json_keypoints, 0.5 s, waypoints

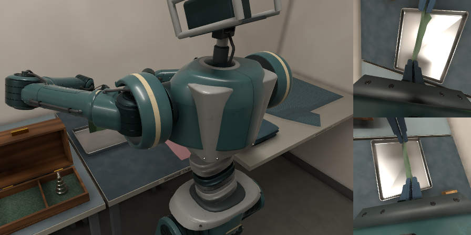R 557 71 112, 27 53 -80, 95 0 32, 4. L 555 199 110, 32 -17 -93, -95 -1 -33, 3. Base. Camera -458 453 718, 71 -48 -51, -54 -84 5
{"right": {"points": [523.9, 7.6, 208.8, 545.4, 70.9, 108.5, 568.0, 71.0, 116.2]}, "left": {"points": [516.7, 220.1, 221.4, 544.5, 199.4, 106.0, 566.1, 199.6, 113.4]}, "base": [0.0, 0.0, 0.000]}

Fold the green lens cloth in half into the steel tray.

{"right": {"points": [580.4, 9.6, 192.5, 610.3, 72.9, 94.1, 634.3, 73.1, 105.1]}, "left": {"points": [572.7, 223.6, 205.0, 612.3, 203.0, 93.2, 630.5, 203.1, 101.4]}, "base": [-0.2, -0.1, 0.000]}
